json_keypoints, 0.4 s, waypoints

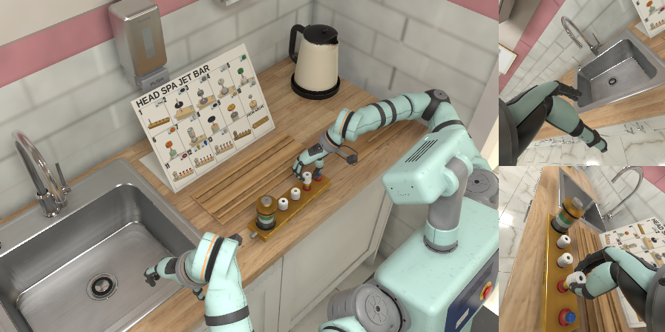R 483 -55 80, 0 0 -100, 62 78 0, 18, tips 13 25 104, 21 55 105, 6 57 105. L 356 478 272, 0 1 -100, -91 -42 -1, 81, tips 13 10 103, 18 -89 104, 3 -90 105. Base. Camera -89 690 1118, 50 -46 -73, -68 -73 -1
{"right": {"points": [483.7, -55.4, 200.1, 471.3, -70.2, 80.2, 495.1, -40.3, 80.1], "thumb": [13.3, 25.0, 103.8], "index": [20.5, 54.8, 104.7], "middle": [5.8, 57.0, 105.2]}, "left": {"points": [355.5, 477.7, 392.0, 310.4, 457.4, 271.7, 401.7, 499.5, 272.3], "thumb": [12.7, 10.3, 103.3], "index": [17.8, -89.0, 104.3], "middle": [3.4, -89.5, 105.2]}, "base": [0.0, 0.0, 0.000]}

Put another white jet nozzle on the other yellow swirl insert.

{"right": {"points": [475.8, -60.2, 195.6, 473.2, -66.9, 75.2, 488.5, -47.6, 76.3], "thumb": [14.2, 38.1, 99.7], "index": [19.5, 48.9, 103.0], "middle": [4.8, 48.0, 102.2]}, "left": {"points": [355.6, 477.4, 392.1, 310.4, 457.1, 271.8, 401.8, 499.3, 272.5]}, "base": [0.5, 0.4, 0.000]}
